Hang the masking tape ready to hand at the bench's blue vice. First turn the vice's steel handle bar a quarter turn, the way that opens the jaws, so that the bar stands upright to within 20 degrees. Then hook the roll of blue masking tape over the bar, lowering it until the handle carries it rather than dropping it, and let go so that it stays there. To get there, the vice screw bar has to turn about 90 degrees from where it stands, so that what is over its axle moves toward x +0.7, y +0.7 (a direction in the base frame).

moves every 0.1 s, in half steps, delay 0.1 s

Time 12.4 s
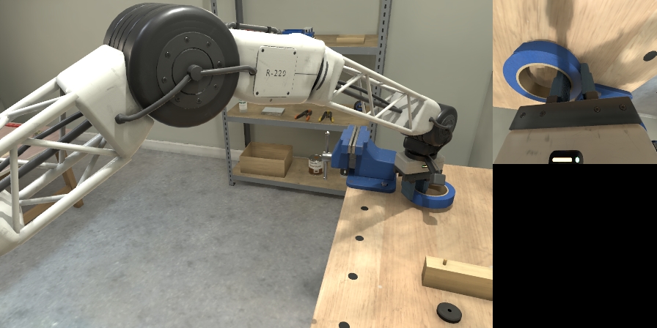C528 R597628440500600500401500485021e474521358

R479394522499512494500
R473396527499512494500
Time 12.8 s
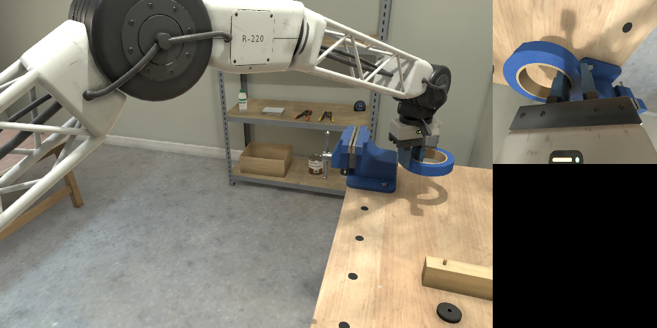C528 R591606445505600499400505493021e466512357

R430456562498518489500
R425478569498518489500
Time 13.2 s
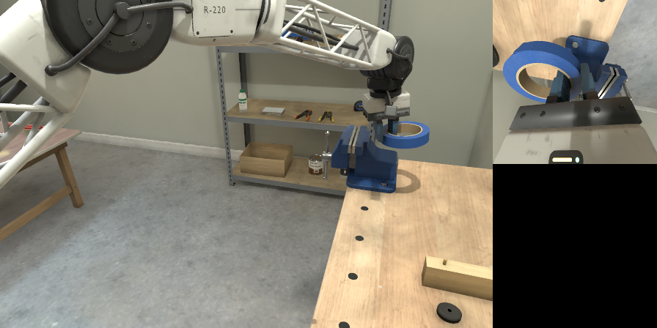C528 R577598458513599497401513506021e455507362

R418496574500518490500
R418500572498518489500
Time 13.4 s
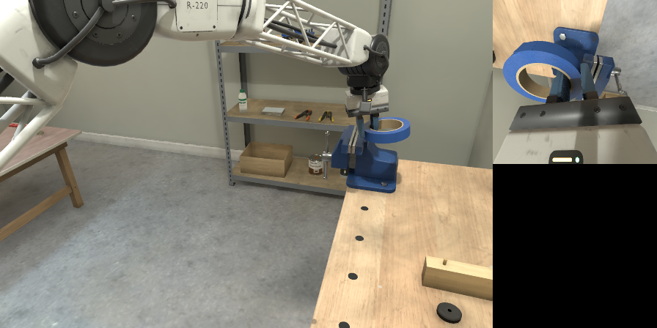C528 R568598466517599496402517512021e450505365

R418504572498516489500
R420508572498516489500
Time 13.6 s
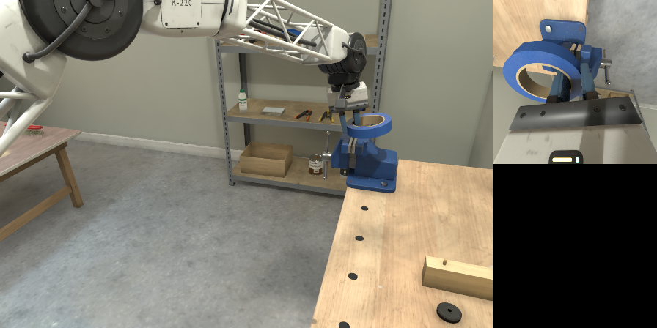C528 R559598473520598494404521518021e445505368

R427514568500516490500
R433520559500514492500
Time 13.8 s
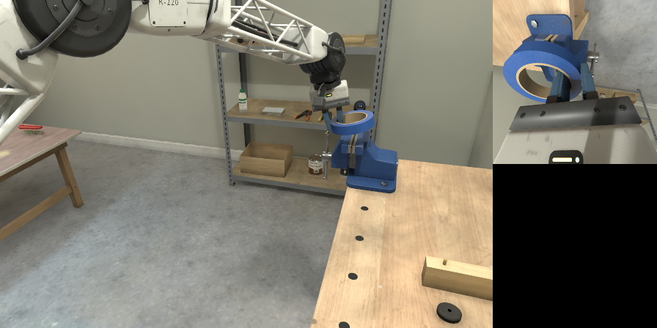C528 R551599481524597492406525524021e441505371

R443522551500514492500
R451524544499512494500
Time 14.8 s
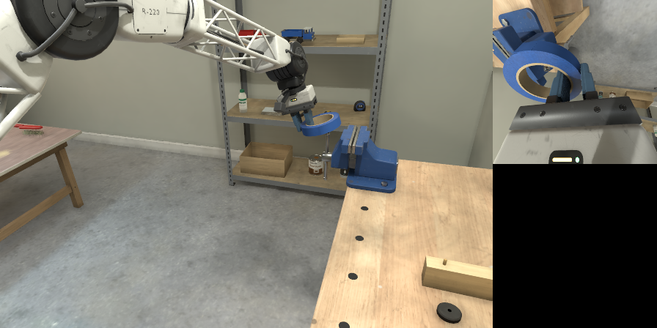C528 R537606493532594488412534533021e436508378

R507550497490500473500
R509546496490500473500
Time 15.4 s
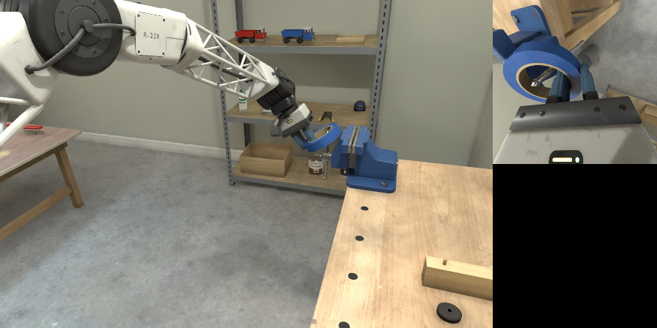C528 R541620491557580479425560528021e434515383

R511532496490500473500
R512530494489500475500
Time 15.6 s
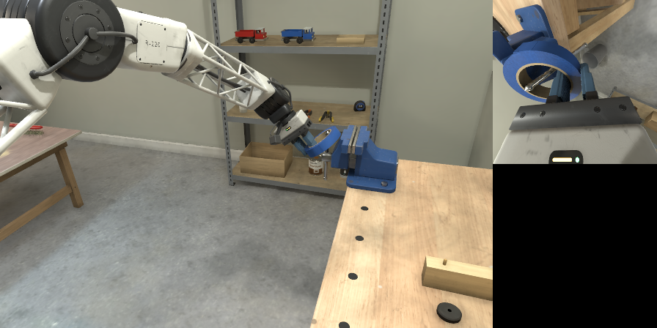C528 R542624491564573476432568526021e434518385

R513526495489500475500
R513520495491500475500
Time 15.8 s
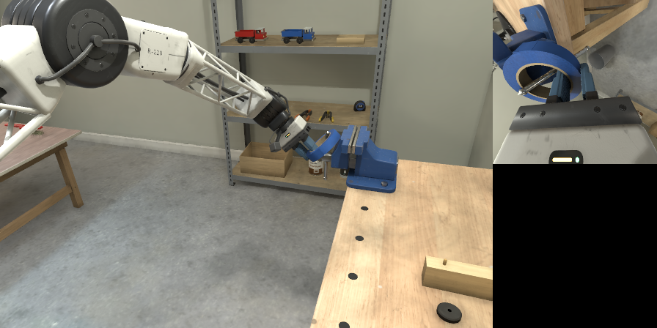C528 R543627491570566474438575523021e434520387

R509518496494500482500
R505510497496500489500
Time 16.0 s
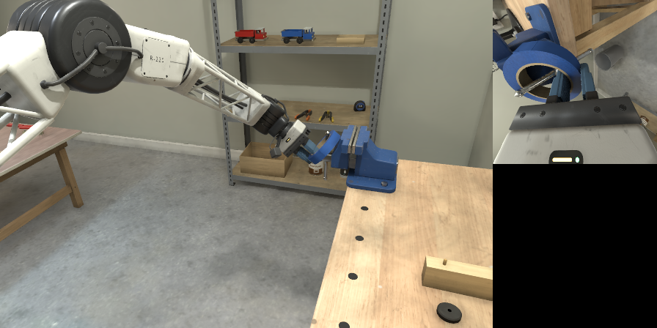C528 R544629490575560472444580521021e434523388

hold
hold
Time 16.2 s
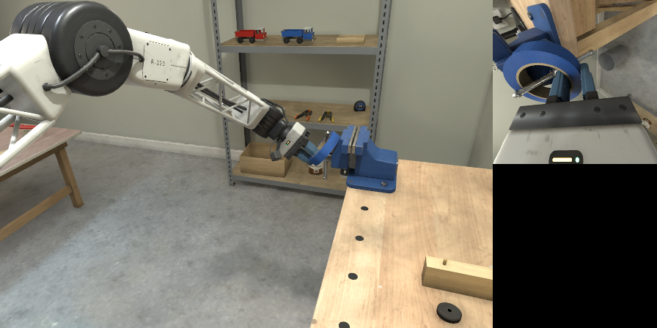C528 R545629490576559472445581521021e434523388

hold
R500500500498500500514
R500500500498500500510
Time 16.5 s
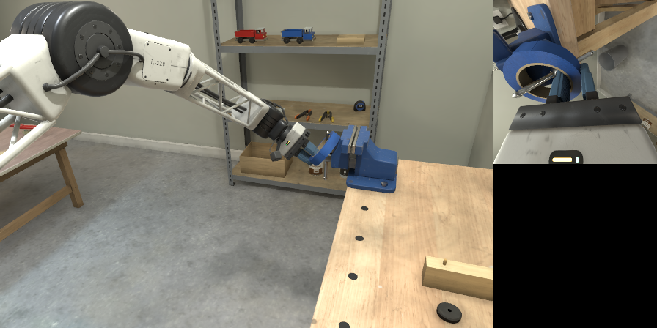C528 R545629490576558472445581521021e434523388

hold
hold
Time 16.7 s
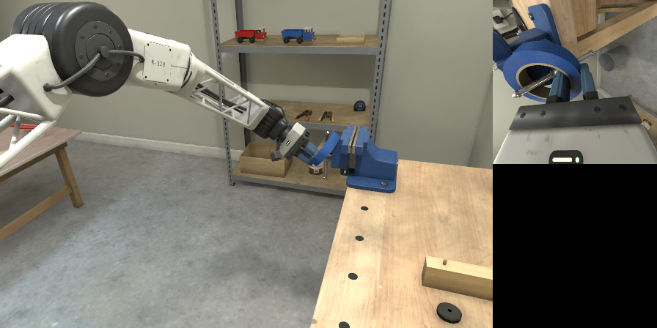C528 R545629490576558471445581520021e434523389

hold
hold
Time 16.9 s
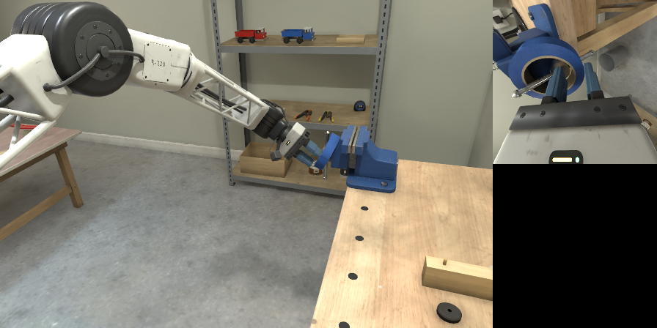C528 R545629490576558471445581520031e434523389

R491494504
R473480510
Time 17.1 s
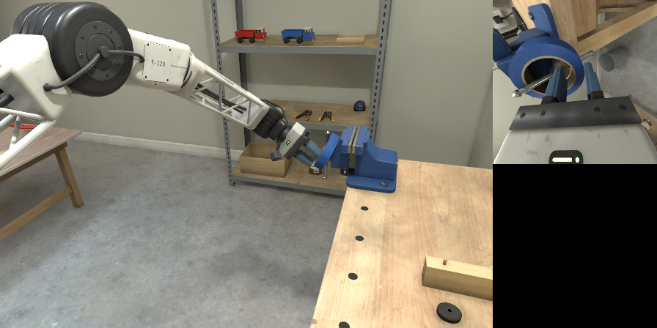C528 R544629490576558471445581520031e434523389

R457462517
R448450521
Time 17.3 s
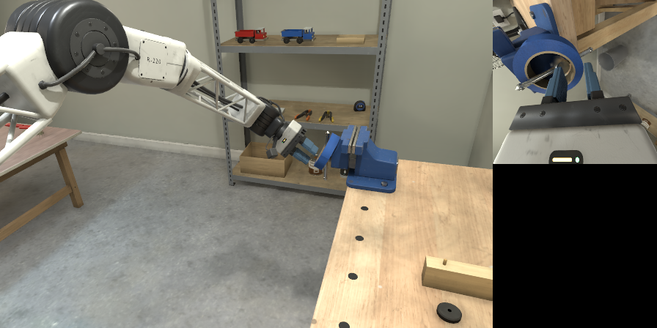C528 R539625492576558471445581520031e431521388

R450446519
R455452518
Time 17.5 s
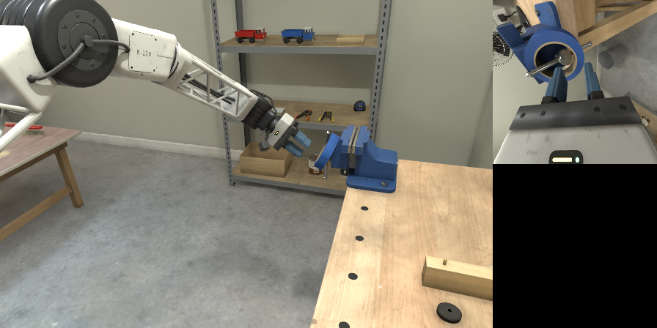C528 R534619494576558471445581520031e428518387

R466462513
R475474509
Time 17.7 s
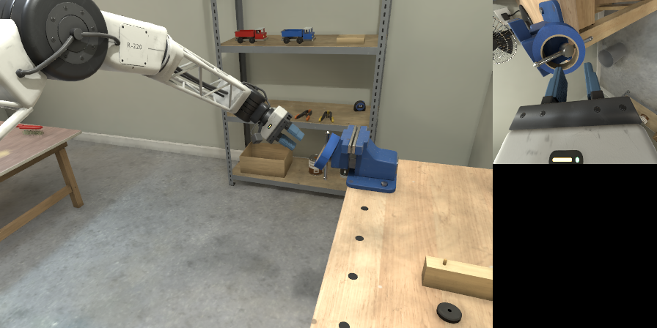C528 R530615495576558471445581520031e425516387

R487486505
hold
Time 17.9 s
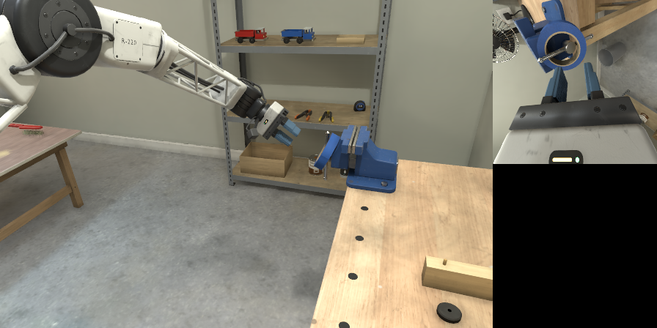C528 R528613496576558471445581520031e424515387

R500500500
hold
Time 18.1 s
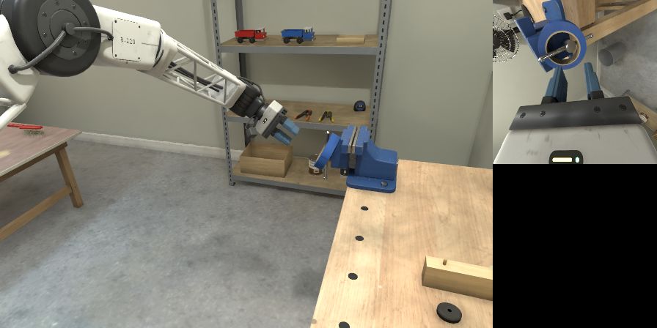C528 R528613496576558471445581520031e424515387

R500500500
hold
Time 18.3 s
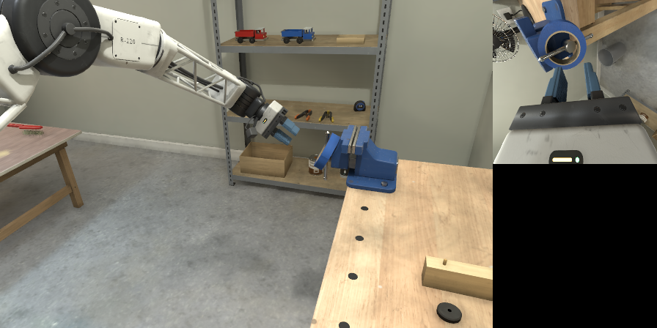C528 R528613496576558471445581520031e424515387

hold
hold
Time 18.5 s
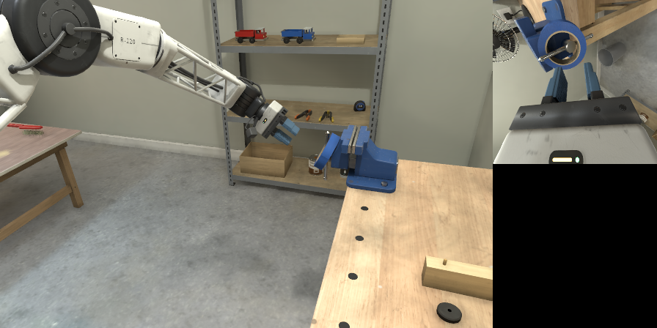C528 R528613496576558471445581520031e424515387

hold
hold
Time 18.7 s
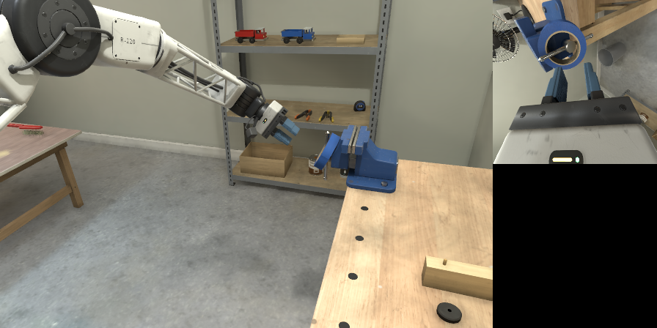C528 R528613496576558471445581520031e424515387

done
